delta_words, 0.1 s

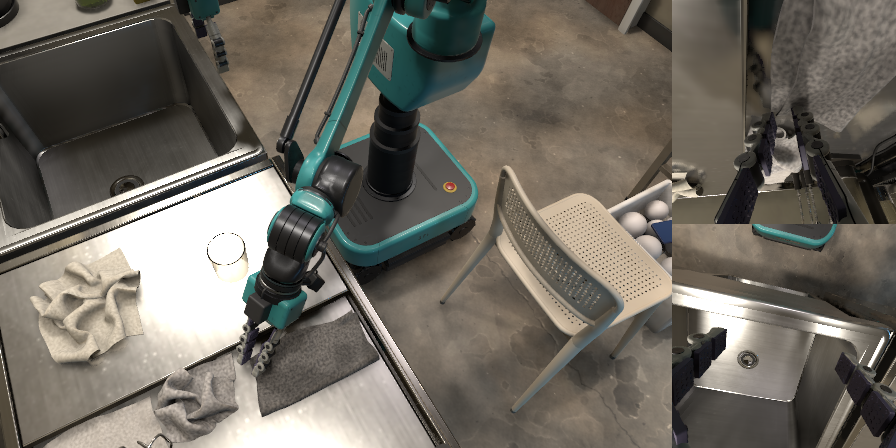R -261 743 929, 0 100 0, 47 0 -88, 116. L -135 850 304, -31 87 -39, 78 0 -63, 20. Camera 856, 0 83 56, 100 0 0

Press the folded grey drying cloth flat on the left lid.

R right 0 L left 4 up 37 away 15 tipaway 1 tipright 1 open 36
